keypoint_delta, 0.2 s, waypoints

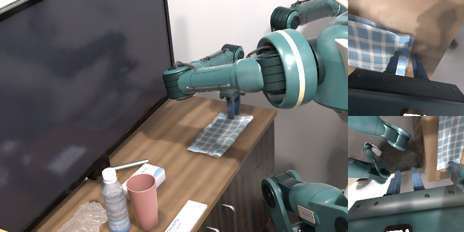R 237 726 1322, 0 100 0, -87 0 49, 26. L 104 905 1524, -2 100 -3, 50 4 86, 33. Camera 1421, -5 51 86, 99 11 0

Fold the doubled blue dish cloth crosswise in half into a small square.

R500500500 L501506501499501499499501499
